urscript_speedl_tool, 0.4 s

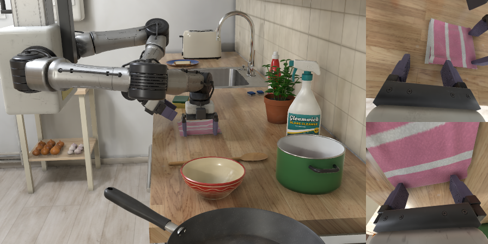R 49 486 1350, 0 100 0, 100 0 6, 94. L -51 461 1499, 82 57 5, 6 0 -100, 70. Base. Camera 1415, -1 32 95, 100 2 0

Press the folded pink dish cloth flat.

speedl(in_tool([0.000, 0.000, 0.012, 0.00, 0.00, 0.00]), a=5) # right
rq_move(0) # right
speedl(in_tool([0.000, 0.000, 0.000, 0.00, 0.00, 0.00]), a=5) # left
rq_move(64) # left
set_base([0.000, 0.000, 0.000])
